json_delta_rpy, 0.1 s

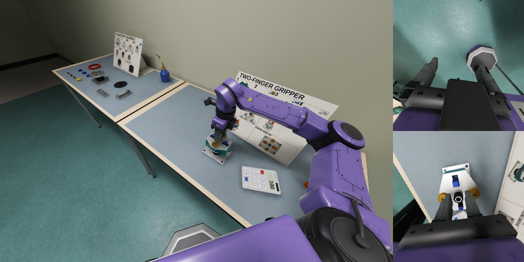R 450 -212 923, 0 1 -100, 60 -80 -1, 31. L 399 481 1074, 0 0 -100, 0 -100 0, 94. Base. Head -15 48. Camera 126 -20 1359, 65 -17 -74, -26 -97 0

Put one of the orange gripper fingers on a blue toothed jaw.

{"right": {"position": {"x": -5.3, "y": -7.5, "z": 9.4}, "rotation": {"roll": 0.0, "pitch": 0.0, "yaw": -1.5}}}
